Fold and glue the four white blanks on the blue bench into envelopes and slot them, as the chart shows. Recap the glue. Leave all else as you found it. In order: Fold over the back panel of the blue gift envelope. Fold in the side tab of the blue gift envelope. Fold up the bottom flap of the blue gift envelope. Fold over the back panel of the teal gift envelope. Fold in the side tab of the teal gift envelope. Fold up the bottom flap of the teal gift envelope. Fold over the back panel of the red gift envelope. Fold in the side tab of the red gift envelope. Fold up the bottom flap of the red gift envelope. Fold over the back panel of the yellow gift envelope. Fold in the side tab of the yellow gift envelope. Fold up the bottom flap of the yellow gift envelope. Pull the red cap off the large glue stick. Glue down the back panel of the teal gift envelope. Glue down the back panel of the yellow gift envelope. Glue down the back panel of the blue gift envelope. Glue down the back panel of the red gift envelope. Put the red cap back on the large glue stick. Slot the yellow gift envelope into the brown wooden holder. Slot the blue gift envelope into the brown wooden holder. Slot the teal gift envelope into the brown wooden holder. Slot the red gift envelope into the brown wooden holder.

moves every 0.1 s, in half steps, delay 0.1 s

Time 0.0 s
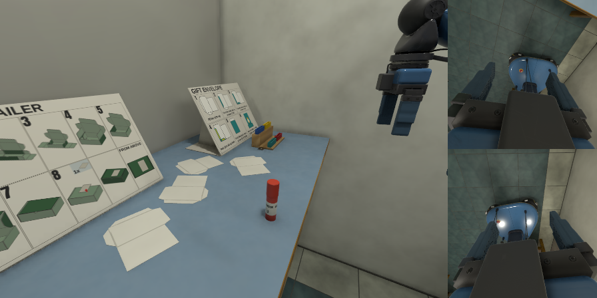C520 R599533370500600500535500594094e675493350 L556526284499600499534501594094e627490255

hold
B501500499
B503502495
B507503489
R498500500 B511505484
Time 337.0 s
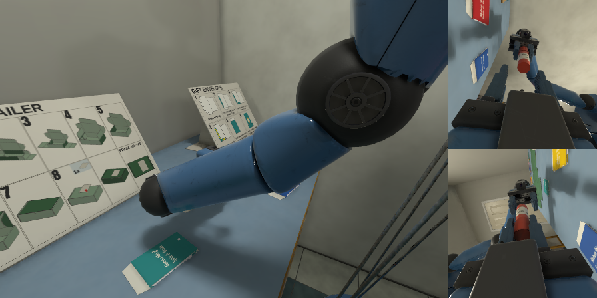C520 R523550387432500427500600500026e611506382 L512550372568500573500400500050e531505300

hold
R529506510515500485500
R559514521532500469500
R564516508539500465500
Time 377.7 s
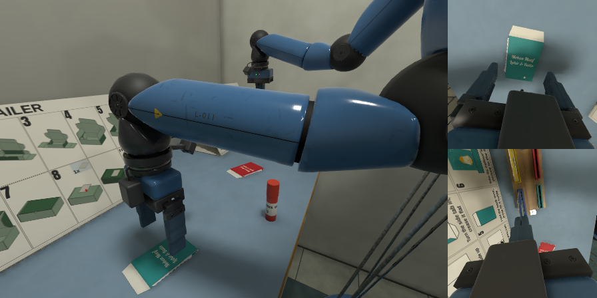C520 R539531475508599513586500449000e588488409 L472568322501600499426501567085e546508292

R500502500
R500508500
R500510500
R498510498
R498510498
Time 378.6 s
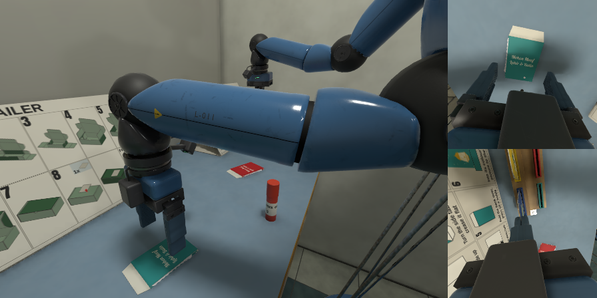C520 R539534474507599512586500449000e588489409 L472568322501600499426501567085e546508292

R503504505493500503500
R503504507493500505500
R505502507493500505500
R505502507493500505500
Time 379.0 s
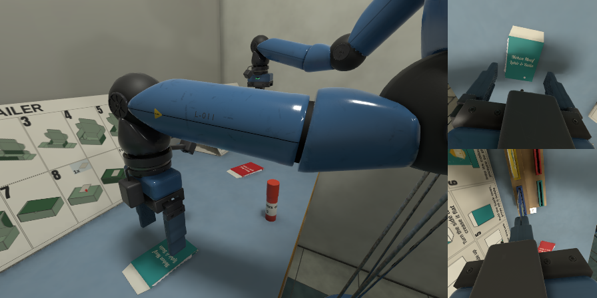C520 R539535475505600508586500449000e588488411 L472568322501600499426501567085e546508292

R503504507493500505500
R503506507493500505500
R505504507493500503500
R503504507495500503500
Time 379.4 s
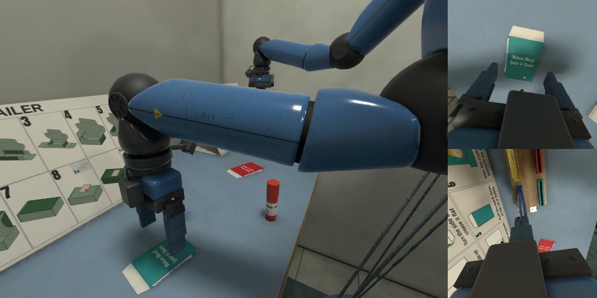C520 R540536477501600502586500449000e589486414 L472568322501600499426501567085e546508292

R501508504
R502510502
R502510500
R500510500
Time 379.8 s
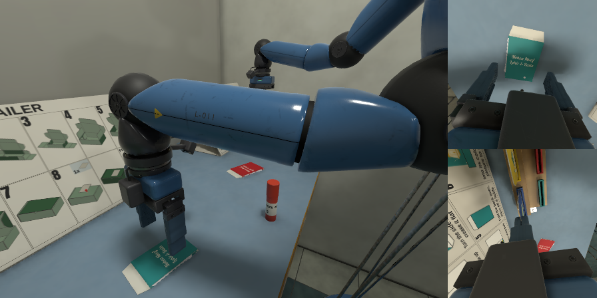C520 R540538477500600500586500449000e589486414 L472567322501600499426501567085e546508292

R500508500
hold
R500508500
hold
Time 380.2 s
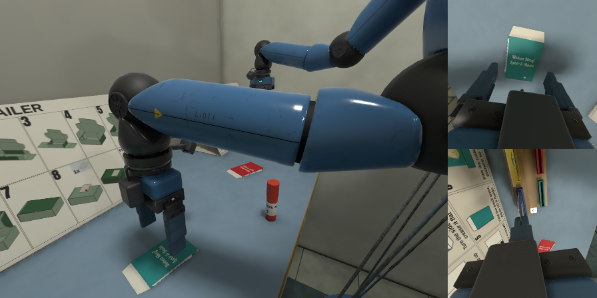C520 R540539478500600500586500449000e589486415 L472567321501600499426501567085e546508292

R500500502
hold
hold
hold
hold
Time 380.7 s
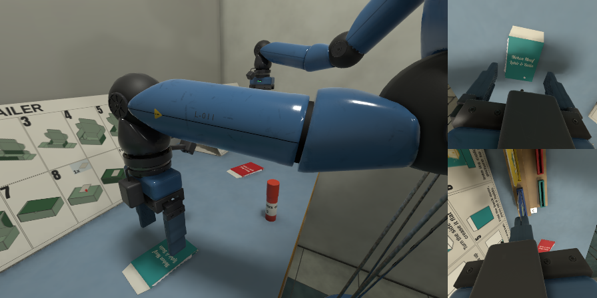C520 R540539478500600500586500449000e589486415 L472568322501600499426501567085e546508292

R500500500500500500526
hold
hold
hold
hold
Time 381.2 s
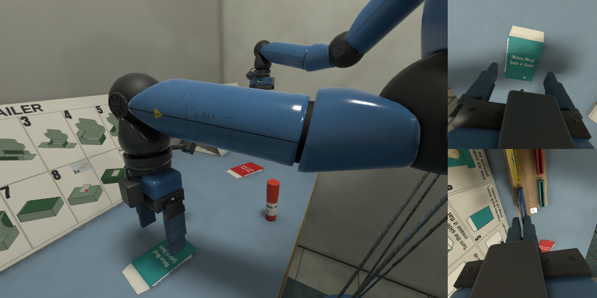C520 R540539478500600500586500449015e589486415 L472568322501600499426501567085e546508292

R500500500
hold
hold
R500486500
R500462498
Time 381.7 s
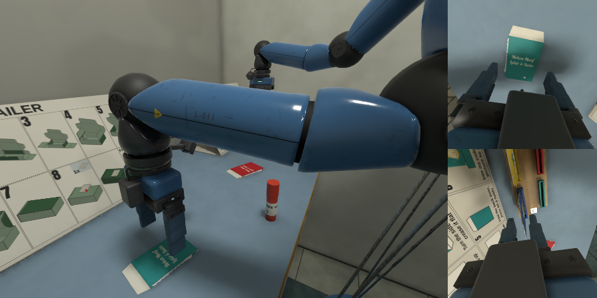C520 R540538478500600500586500449026e589486415 L472568322501600499426501567085e546508292

R500454498
R502474498
hold
hold
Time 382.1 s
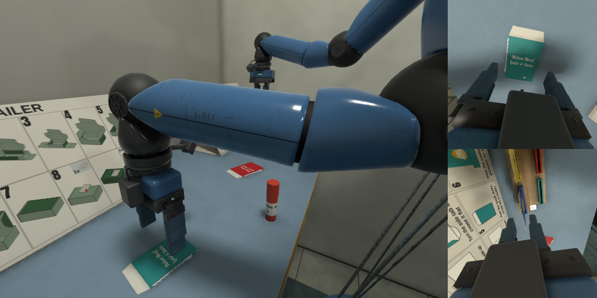C520 R541532477500600500586500449026e589486415 L472568322501600499426501567085e546508292

hold
L502530502
L504560503
L502558502
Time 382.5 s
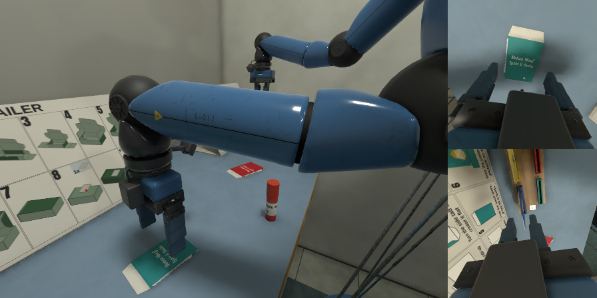C520 R541532478500600500586500449026e589486415 L472572322501600499426501567085e546508292

L500540500
L500522500
L500510500
hold
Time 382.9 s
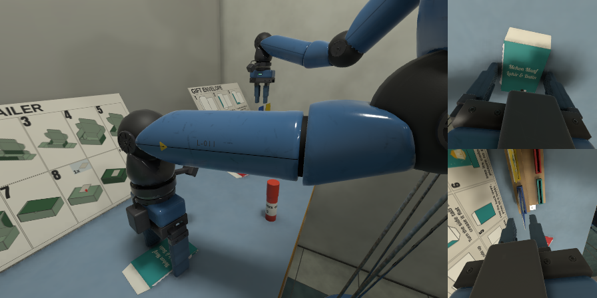C520 R541532478500600500586500449026e589486415 L472580322501600499426501567085e545508292

hold
R498500500
hold
L500502500500500500480
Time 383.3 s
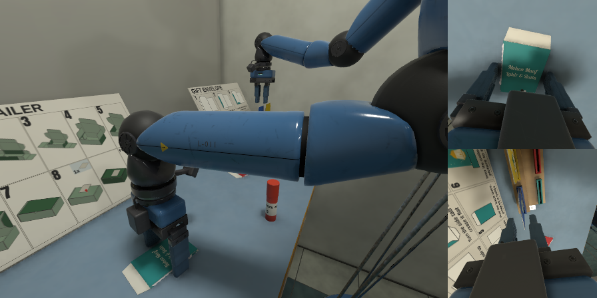C520 R541532477500600500586500449026e589486415 L472580322500600499426501567085e545508292

hold
hold
hold
hold
hold
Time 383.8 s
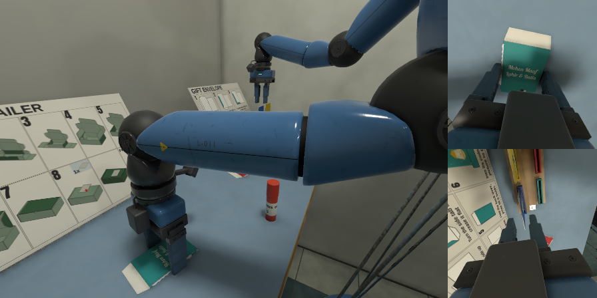C520 R541532478500600500586500449026e589486415 L472580322500600499426501567070e545508292

hold
L502502498500502500495
hold
hold
R501502464506486513500 L507480507500510502500
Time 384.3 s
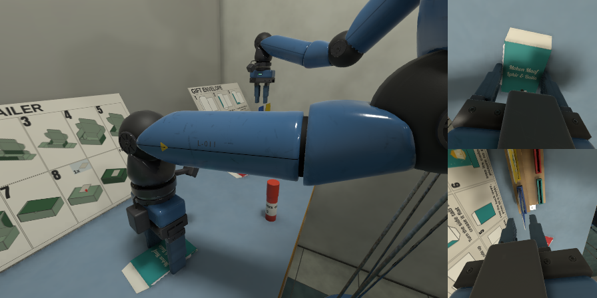C520 R541532478500600500586500449026e589486415 L472580322500600499426501568069e545508292

R502504425511472527500 L511458516499520504500
R504502403514464535500 L517456528497534507500
R501500396513462539500 L523472537496550509500
R500502392511462539500 L524484545496558511500
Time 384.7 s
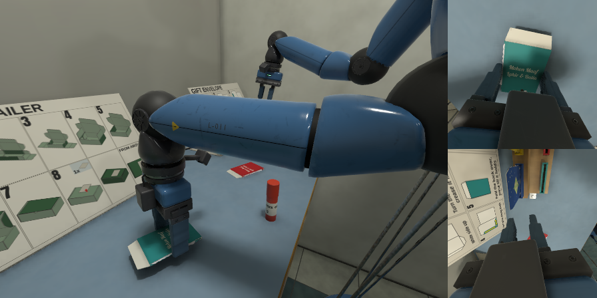C520 R541533459475597506593526473026e603501396 L475572328495600498446499584069e549508291

R497504389507460540500 L521488549496558511500
R497504389502460541500 L521488553496558511500
R499502390500460541500 L520488555496560511500
R501500388498460542500 L522488555500560512500
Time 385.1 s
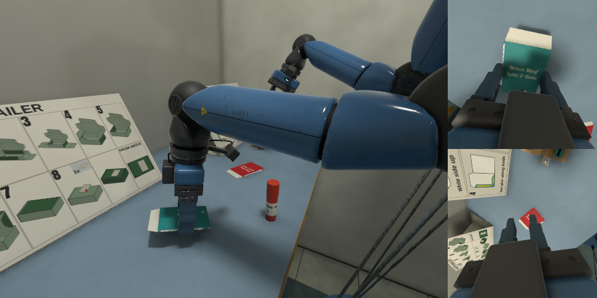C520 R540533438450587500587550498026e615507381 L480570338486599498483499599069e551508290

R503498389496462542500 L522486553502558513500
R503496419496474530500 L525486552504558511500
R500498465 L524486554506558511500
L524486557508558512500
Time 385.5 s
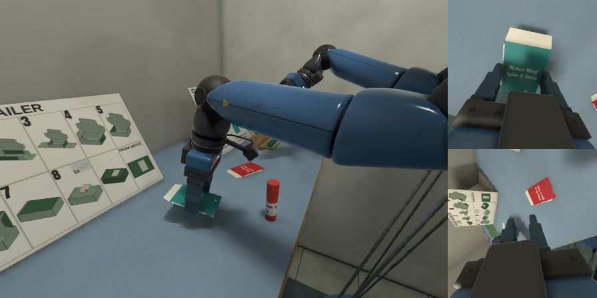C520 R540533418432572486570569515026e628508365 L486566351477597510534498594069e554508288

L523488559508560510500
R500500502500498500500 L526486558506560509500
L528484554508558512500
L528484554510558510500
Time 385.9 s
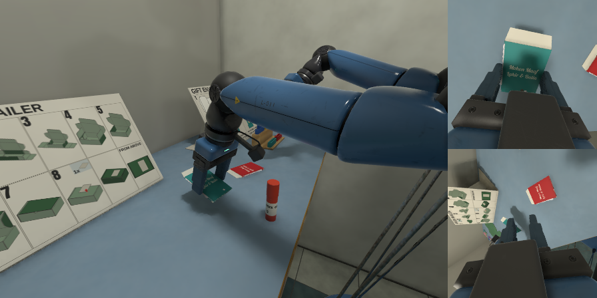C520 R540533419432572485570570515026e628508366 L491564364477594526572499570069e555508286

L528484554511558508500
L530484557511558506500
L530486557511560504500
L530486555512560502500
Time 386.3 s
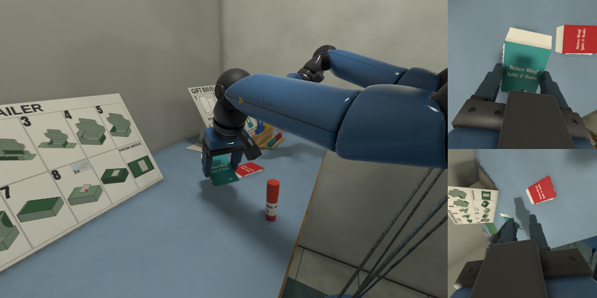C520 R540533419432572485570570515026e628508366 L498560377488590541595499531069e553508288

L531486553512558500500
L533486551515558499500
L533486549515560499500
L533484549513560498500
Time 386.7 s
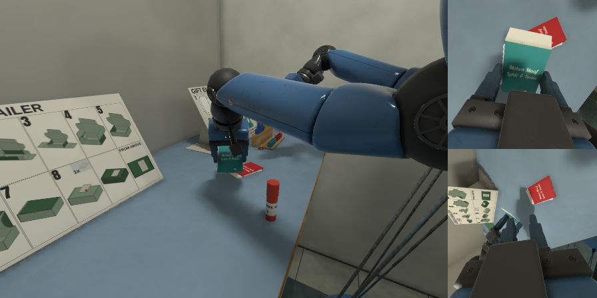C520 R540533419432572485570569515026e628508366 L506557388509585551599498486069e548508294

L533482549513560498500
L533484549513558496500
L534486547511558494500
L534486545509560494500
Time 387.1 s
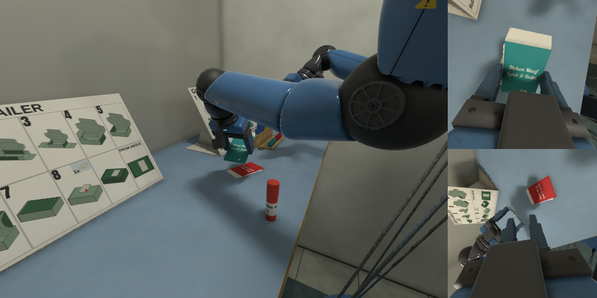C520 R540533419432572485570569515026e628508366 L512554398531581550586499449069e543507302

L535486543510560492500
L535486543508558489500
L533486543508558489500
L531486540508558491500
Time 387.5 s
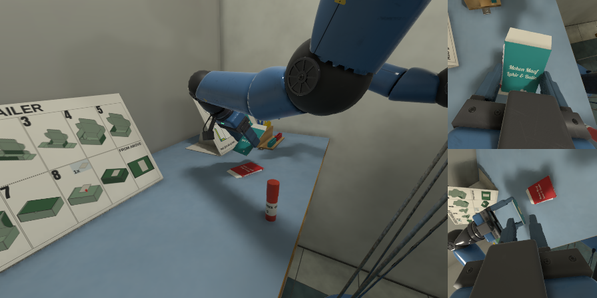C520 R540533419432572485570569515026e628508366 L520551407556575536555498416069e532501318

L529486540508556491500
L521488528505542493500
L508494512
L502500500
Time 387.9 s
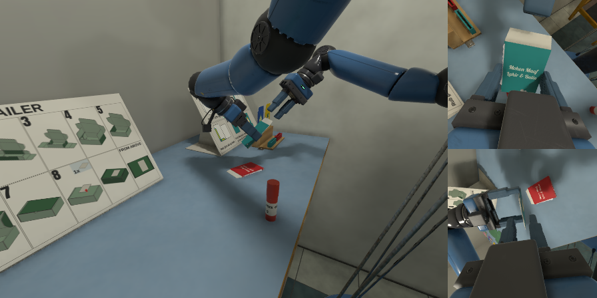C520 R540533419432572485570569515026e628508366 L525549415570569516522500402069e523488339

hold
L500498498500500500500
hold
R498502502
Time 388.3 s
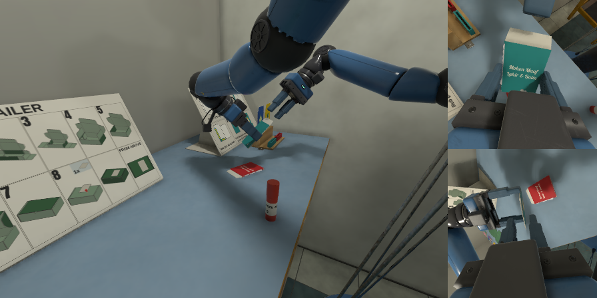C520 R540533418432572485570569515026e628508366 L525549414570569516522501402069e523488339

R486512497
R477522494
R475528491
R477524492
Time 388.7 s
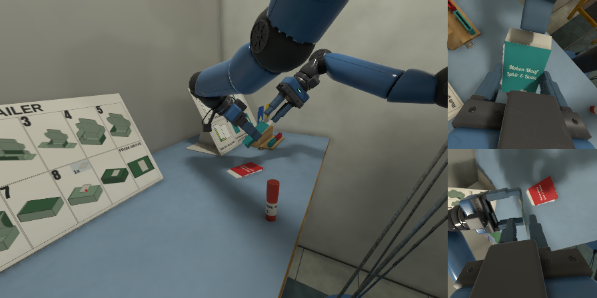C520 R536537418432572485570569515026e627508366 L525549415570569516522500402069e523488339

R487514495
L500500500
hold
hold
R500498500500500500474
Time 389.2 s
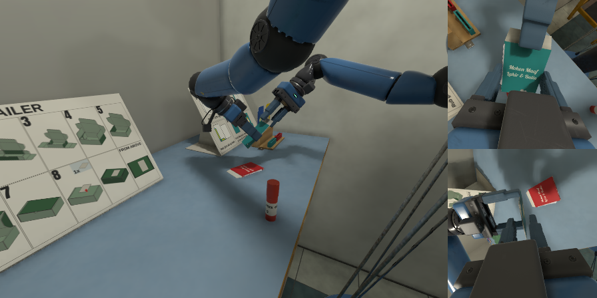C520 R534539417432572485570569515026e627508367 L525549415570569516522501402069e523488339

hold
hold
hold
hold
hold
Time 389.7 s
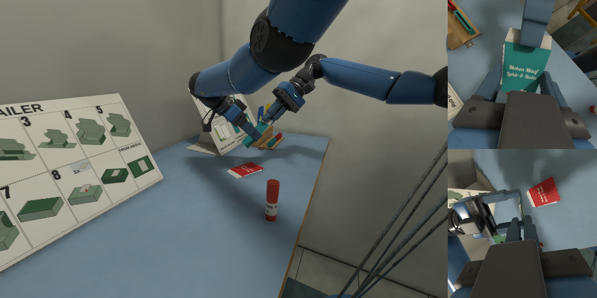C520 R534539417432572485570569515001e627508367 L525549414570569516522501402070e523488339

hold
R500498500500500502500
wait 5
R498496500
hold
hold
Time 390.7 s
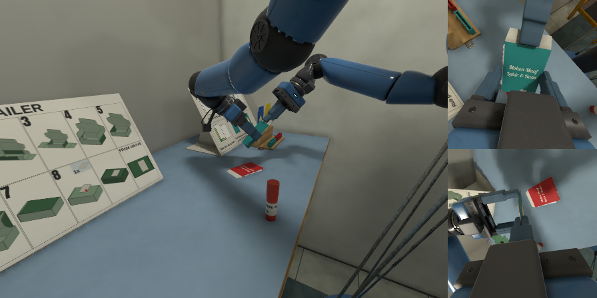C520 R534539417433572485571569515000e627508367 L525549415570569516522501402069e523488339

L502502498500500500516
hold
hold
hold
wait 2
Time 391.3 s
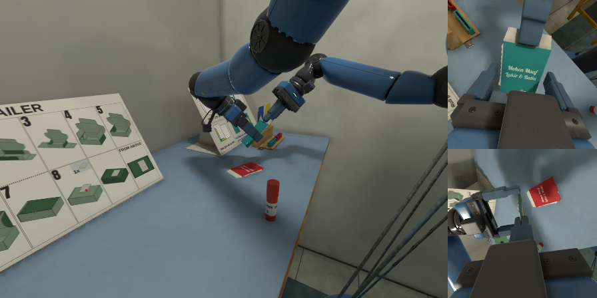C520 R534539417432572485570570515000e627508367 L526549414570569516522500402085e523488339

hold
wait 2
L482484497
L458462494
L458462494
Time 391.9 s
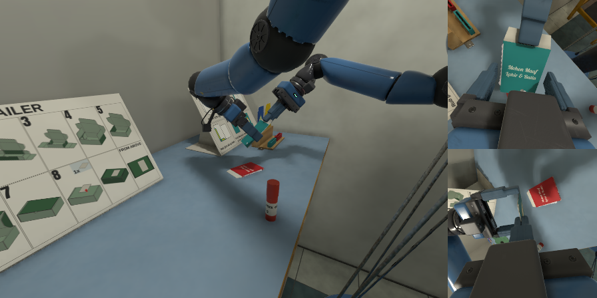C520 R534539417432572485570570515000e627508367 L523547414570569516522501403085e521487338

L480482496
hold
hold
hold
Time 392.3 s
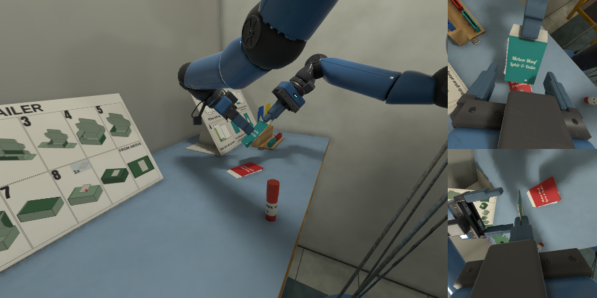C520 R534539417432572485570570515000e627508367 L519543413570569516522501403085e520487339

hold
L500498498
hold
R500500500
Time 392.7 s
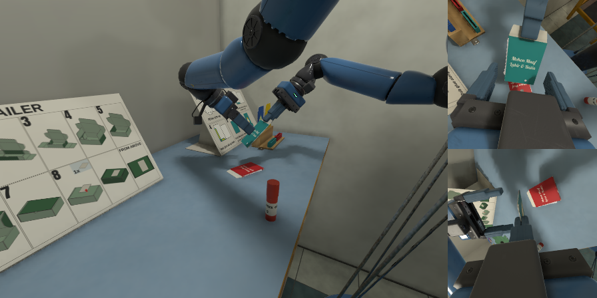C520 R534539417432572485570570515000e627508367 L519543413570569516522501402085e520487338

hold
hold
R511502529508512477500 L499506504497476506500
R522504557516524456500 L497512506492452509500
R525500572518530448500 L495516503492442511500
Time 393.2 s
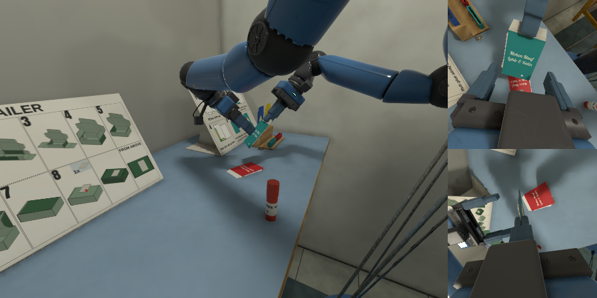C520 R537540423443582495581557512000e624508370 L518544414564572526539499408085e524492332

R526500578516534450500 L493514505494442511500
R530496589511540453500 L495514503492442511500
R534494600506544458500 L495514503492442511500
R534492608503548462500 L493516503490442508500
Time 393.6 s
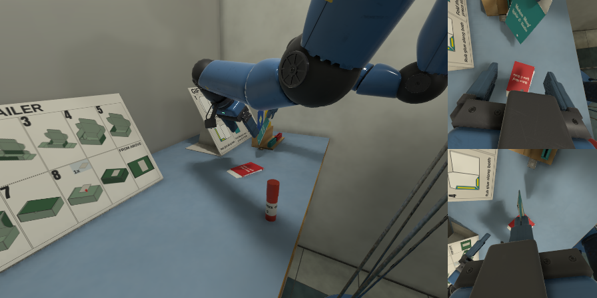C520 R542539439472595512596529493000e615507378 L517547415544578543571499430085e532499323

R534492610500552465500 L491516502491442506500
R536490609496552469500 L492516500489444504500
R534490600495548473500 L494514499487444502500
R523494561497530483500 L493514497487442502500
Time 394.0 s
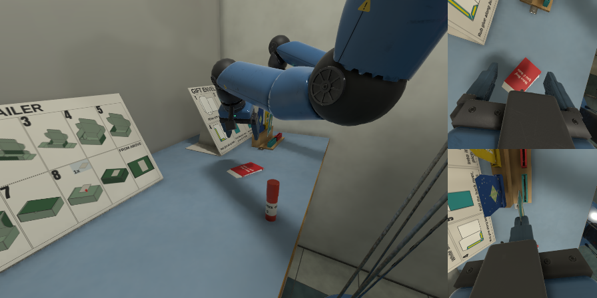C520 R551537465505599514589503454000e599499399 L515551415517585551596498472085e540504314

R508498520 L493514497487442502500
R502498500 L495514493485442501500
R500496498502500500500 L495514493485442501500
L495514493488442500500
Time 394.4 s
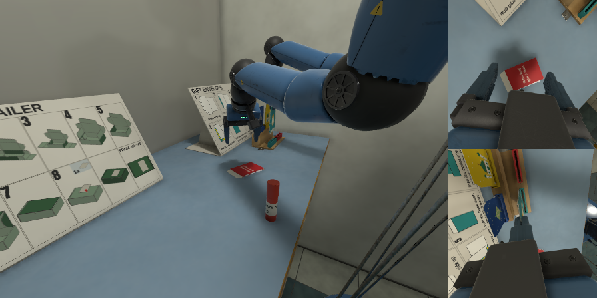C520 R552537468508599514586500449000e598497401 L514554414494590544599498516085e544505313

L495514493488442498500
L495514493489442494500
L497514495489444492500
L499512496489444492500
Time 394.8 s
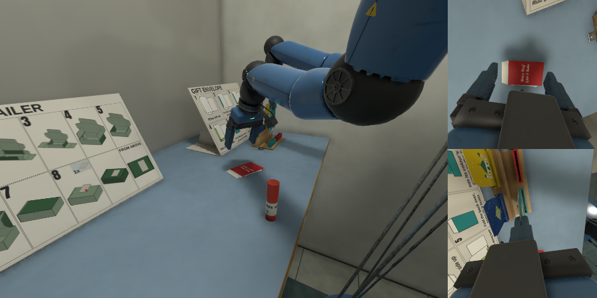C520 R552537468508599514586500449000e598497401 L512557413481593530582498557085e545504317

L500512492490442490500
L501510492492442488500
L501512492492442488500
L501512492492442488500
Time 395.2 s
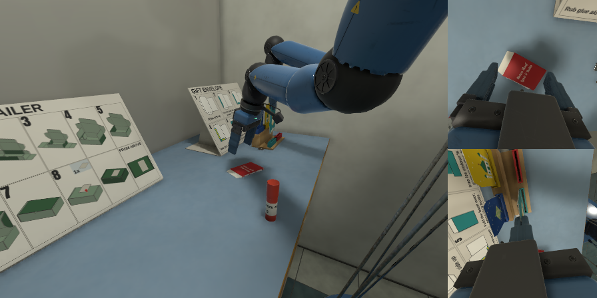C520 R552537468508599514586500450000e598497401 L512560411479596517554498584085e544502323

L499512494494444489500
L501512494496444489500
L501512494496442487500
L503510494499442485500
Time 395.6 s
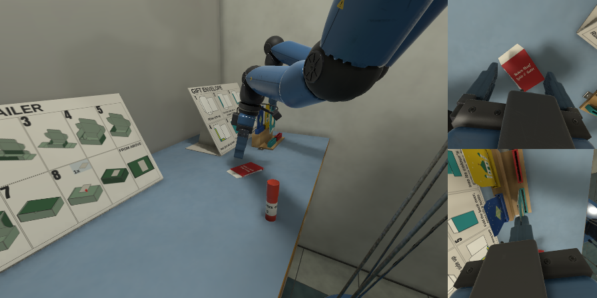C520 R552537468508599514586500450000e598497401 L512563410484599502508499600085e542498331

L503512494501444486500
L505512497502444488500
L505512497502442488500
L503512496505442487500
